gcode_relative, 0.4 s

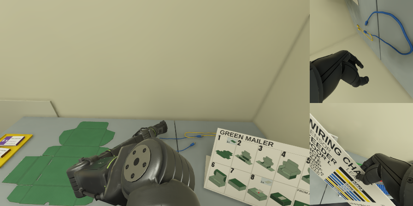R 286 -726 1404, -16 11 -98, 83 -52 -19, 0, tips 13 33 104, 18 43 105, 5 43 104, -10 42 102, -23 41 91. L 138 701 972, 5 94 -34, -100 5 -1, 16, tips 12 -19 104, 13 -59 106, 6 -36 62, -8 -34 56, -18 -33 49. Base. Head 86 34. Camera 56 86 1562, 6 82 -56, 100 -7 0

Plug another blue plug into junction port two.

T2 G91 G1 X71.4 Y-31.2 Z-28.0 A-3.7 B0.1 C-21.2 S14.7
T2 M100 (thumb) 1.0 -0.7 -0.3
